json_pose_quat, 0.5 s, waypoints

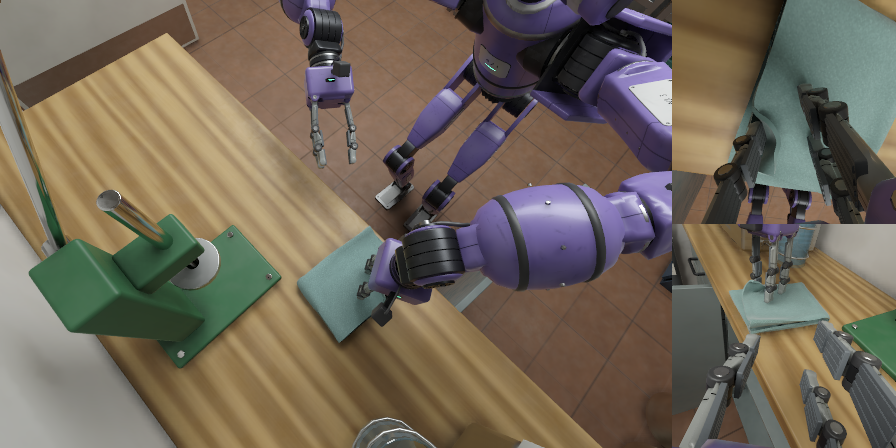R 565 -61 1016, 53 75 -41, 82 -58 0, 50. L 674 180 942, 4 -9 -99, 46 -88 10, 40. Camera 855 180 1605, -29 -21 -93, -71 70 7
{"right": {"position": [0.565, -0.061, 1.016], "rotation": [0.251, -0.745, -0.386, -0.483], "gripper": 0.050}, "left": {"position": [0.674, 0.180, 0.942], "rotation": [0.050, 0.970, 0.239, 0.010], "gripper": 0.040}}

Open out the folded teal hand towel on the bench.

{"left": {"position": [0.669, 0.178, 0.970], "rotation": [0.082, 0.968, 0.239, 0.017], "gripper": 0.061}}
